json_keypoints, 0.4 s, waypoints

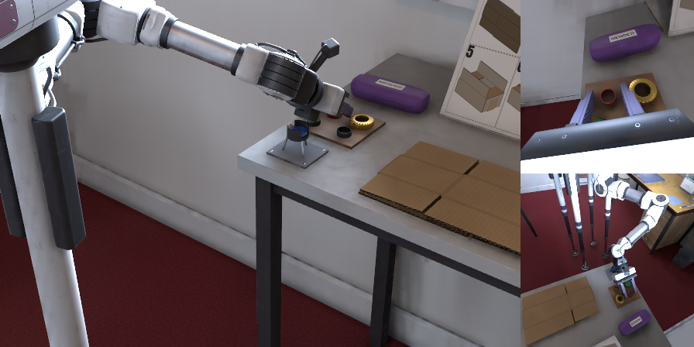R 816 -271 26, 78 -16 -60, -20 -98 0, 46. Base. Camera -542 -717 785, 77 34 -54, 40 -92 -1
{"arm": {"points": [721.7, -252.3, 97.9, 822.2, -239.0, 25.8, 809.1, -303.4, 25.6]}, "base": [0.0, 0.0, 0.000]}

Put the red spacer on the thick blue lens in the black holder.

{"arm": {"points": [722.2, -252.0, 96.4, 820.0, -250.1, 23.8, 811.4, -292.0, 23.7]}}
